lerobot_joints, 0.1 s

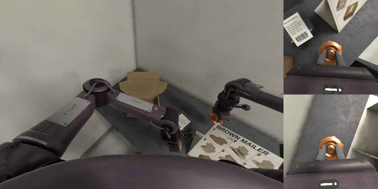R joints 93 76 -116 97 -78 -19 35, 384 -509 120, -7 -33 -94, -97 23 0, 30. L joints 74 -7 -103 103 -62 -24 -78, 232 -189 120, -1 -35 -94, -100 2 0, 30. Torso joints 859. Base. Head 0 53. Camera 129 -4 712, 60 0 -80, 0 -100 0
{"right_j1.pos": 92.8, "right_j2.pos": 76.3, "right_j3.pos": -116.0, "right_j4.pos": 97.3, "right_j5.pos": -77.8, "right_j6.pos": -18.8, "right_j7.pos": 35.5, "right_grip.pos": 27, "left_j1.pos": 74.2, "left_j2.pos": -6.8, "left_j3.pos": -103.4, "left_j4.pos": 103.5, "left_j5.pos": -61.6, "left_j6.pos": -23.8, "left_j7.pos": -77.7, "left_grip.pos": 27, "t1.pos": 858.9, "forward.pos": 0.0, "left.pos": 0.0, "turn_left.pos": 0.0, "pan.pos": 0.0, "tilt.pos": 52.8}

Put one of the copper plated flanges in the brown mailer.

{"right_j1.pos": 93.0, "right_j2.pos": 76.2, "right_j3.pos": -115.8, "right_j4.pos": 97.3, "right_j5.pos": -78.5, "right_j6.pos": -18.6, "right_j7.pos": 35.7, "right_grip.pos": 0, "left_j1.pos": 74.4, "left_j2.pos": -6.8, "left_j3.pos": -103.1, "left_j4.pos": 103.4, "left_j5.pos": -62.0, "left_j6.pos": -23.4, "left_j7.pos": -77.6, "left_grip.pos": 0, "t1.pos": 858.9, "forward.pos": -0.1, "left.pos": 0.0, "turn_left.pos": 0.0, "pan.pos": 0.0, "tilt.pos": 52.8}
